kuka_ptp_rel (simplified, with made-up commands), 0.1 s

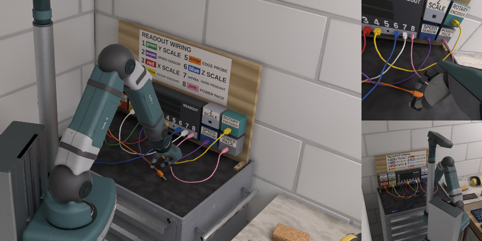R joints -65 27 124 -2 44, 237 464 35, -37 20 -91, 84 49 -23, 20, tips 15 9 124, 20 50 123, 5 40 64. Torso joints 732. Base. Camera 471 -1155 1118, -10 87 -48, 99 15 6

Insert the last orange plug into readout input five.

PTP_REL {A1 -0.01, A2 0.56, A3 -0.18, A4 -0.38, A5 0.01}
